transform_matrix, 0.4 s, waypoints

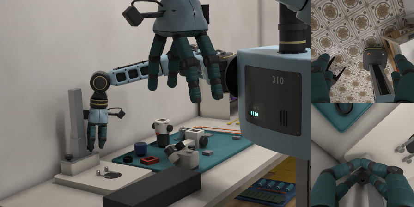R 314 -660 86, 13 -4 -99, 25 97 -1, 0, tips 18 -7 127, 19 3 126, -19 18 131, -19 -16 131. L 494 237 430, 0 0 -100, 0 -100 0, 112, tips 19 66 131, 19 -66 131, -19 -66 131, -19 66 131. Base. Camera 887 901 567, -45 -87 -20, -88 47 -5
right matrix: -0.958 0.254 0.132 0.314 0.250 0.967 -0.043 -0.660 -0.139 -0.008 -0.990 0.086; gripper: 0.000; thumb: 0.018 -0.007 0.127; index: 0.019 0.003 0.126; middle: -0.019 0.018 0.131; ring: -0.019 -0.016 0.131
left matrix: 1.000 0.000 -0.002 0.494 0.000 -1.000 0.001 0.237 -0.002 -0.001 -1.000 0.430; gripper: 0.112; thumb: 0.019 0.066 0.131; index: 0.019 -0.066 0.131; middle: -0.019 -0.066 0.131; ring: -0.019 0.066 0.131
base: 0.000 0.000 0.000

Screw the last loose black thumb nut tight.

right matrix: -0.919 0.371 0.131 0.315 0.367 0.929 -0.054 -0.659 -0.142 -0.001 -0.990 0.087; thumb: 0.019 -0.002 0.125; index: 0.019 -0.005 0.122; middle: -0.019 -0.005 0.120; ring: -0.019 0.005 0.121
left matrix: 1.000 0.000 -0.003 0.494 0.000 -1.000 0.001 0.237 -0.003 -0.001 -1.000 0.430
